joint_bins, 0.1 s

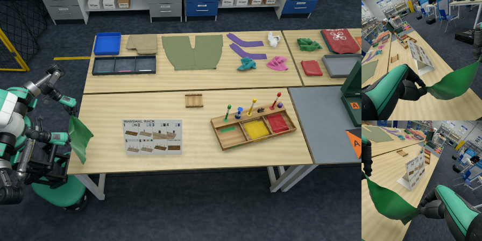R joints 106 58 -65 126 84 -90 67, 422 -117 375, 0 18 -98, 100 7 1, 0, tips 13 41 126, 16 53 126, 6 45 63, -10 43 56, -22 42 51. L joints 101 50 -60 125 80 -92 78, 420 73 372, -1 -27 -96, -100 2 0, 0, tips 15 -39 125, 16 -53 126, 7 -45 63, -10 -43 56, -22 -42 51. Torso joints 259. Base. Camera 1079 -851 1725, 2 53 -84, 100 -4 0

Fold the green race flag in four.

128 128 128 128 128 127 129 0 128 128 128 128 128 128 128 128 128 128 128 128 128 128 128 129 128 128 128 128 127 129 0 128 128 128 128 128 128 128 128 128 128 128 128 128 128 128 128 128 128 128
